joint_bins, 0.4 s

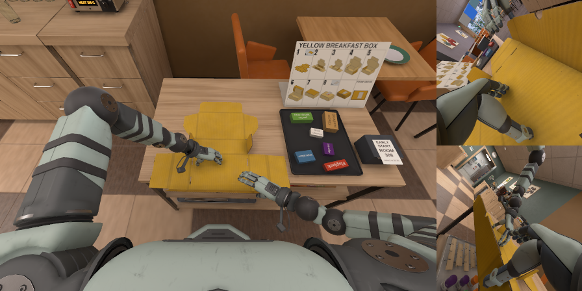R joints 34 72 79 127 -25 1 -142, 317 -117 814, 33 43 -84, 49 69 54, 81, tips 14 -11 103, 18 89 104, 3 90 106, -10 90 102. L joints 96 10 20 90 -18 -7 -90, 440 41 753, 1 -2 -100, -10 99 -2, 81, tips 13 8 103, 18 -89 104, 3 -90 105, -11 -90 102. Torso joints 749. Base. Head 0 60. Camera 117 -1 1466, 50 0 -87, 0 -100 0

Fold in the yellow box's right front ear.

174 136 139 120 209 132 166 253 127 129 128 128 128 128 128 128 128 128 128 128 128 128 128 128 128 128 128 221 128 128 128 128 128 128 128 128 128 128 128 128 128 128 128 128 128 128
